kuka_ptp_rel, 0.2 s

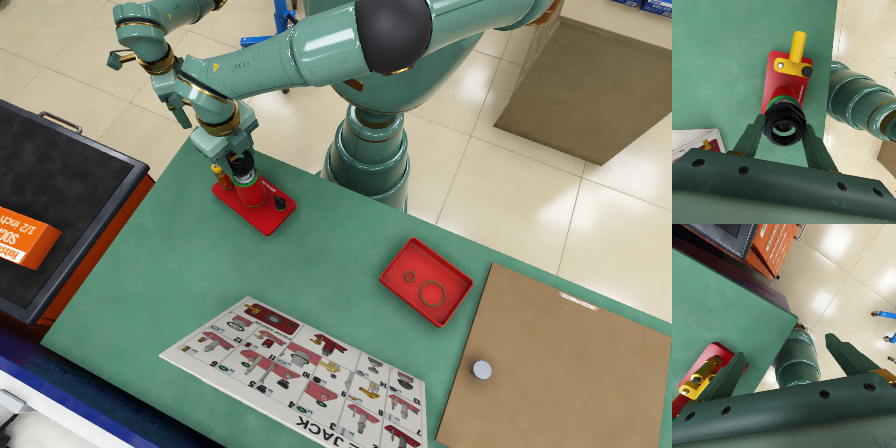R joints 22 35 -14 113 149 164 -10, 390 -310 132, 0 0 -100, -60 -80 0, 110. L joints 111 -11 -128 73 143 -70 172, 447 -68 194, 0 0 -100, -100 9 0, 51. Torso joints 458. Base. Camera 660 321 853, -30 -21 -93, -58 81 1

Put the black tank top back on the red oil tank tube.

L: PTP_REL {A1 -0.69, A2 -0.16, A3 -0.32, A4 -0.25, A5 -0.58, A6 0.53, A7 -0.08}
L: GRIP(42.5)
